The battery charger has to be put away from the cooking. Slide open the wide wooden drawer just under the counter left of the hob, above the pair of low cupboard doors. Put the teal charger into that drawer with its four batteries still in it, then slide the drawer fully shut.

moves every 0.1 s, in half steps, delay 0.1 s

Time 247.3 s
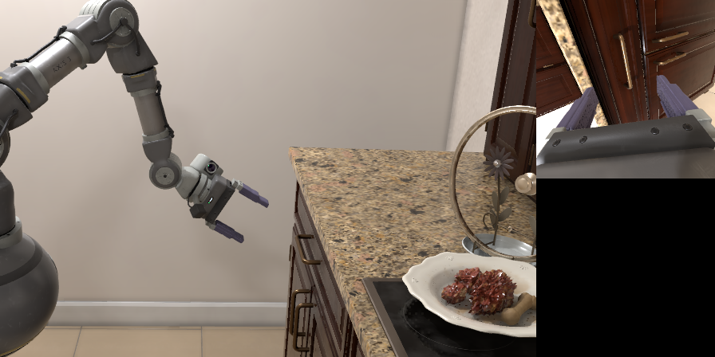C520 R504666641586551507450586495091e425557629

hold
hold
hold
hold
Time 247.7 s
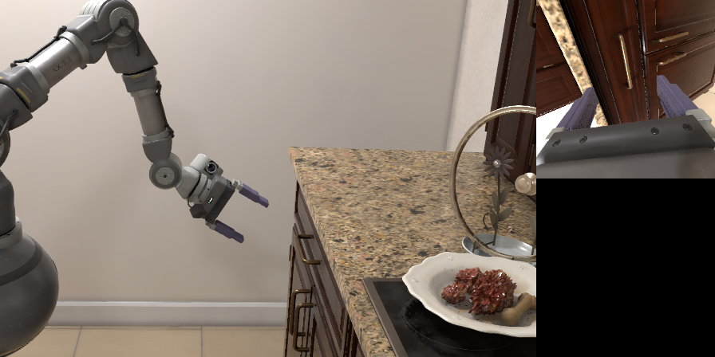C520 R504666641586551507450586495091e425557629

done
